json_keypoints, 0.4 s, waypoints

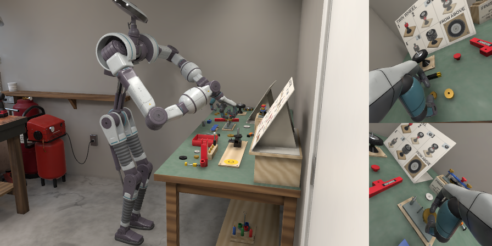R 679 116 914, 3 0 -100, 91 40 3, 0, tips 24 44 134, 27 72 135, 9 56 79. L 519 524 872, 3 1 -100, -94 -34 -3, 12, tips 24 -35 133, 26 -81 135, 8 -54 93. Base. Camera 1062 -2058 1455, -30 92 -25, 95 30 0
{"right": {"points": [675.2, 115.4, 1034.1, 670.0, 111.7, 913.9, 688.3, 119.8, 914.5], "thumb": [24.4, 43.6, 133.5], "index": [27.0, 71.9, 135.4], "middle": [8.7, 55.6, 78.9]}, "left": {"points": [515.2, 522.8, 991.9, 503.6, 518.6, 871.5, 533.8, 529.6, 872.5], "thumb": [24.1, -35.0, 132.9], "index": [26.1, -81.0, 134.9], "middle": [8.4, -54.2, 93.2]}, "base": [0.0, 0.0, 0.000]}

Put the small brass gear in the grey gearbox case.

{"right": {"points": [675.2, 115.0, 1023.6, 670.0, 111.7, 903.3, 688.5, 119.9, 904.0], "thumb": [25.6, 57.5, 126.2], "index": [29.9, 59.5, 128.3], "middle": [8.7, 54.8, 79.5]}, "left": {"thumb": [24.2, -34.8, 132.8], "index": [26.1, -81.2, 135.0], "middle": [8.4, -54.4, 92.8]}, "base": [0.1, 0.3, 0.000]}
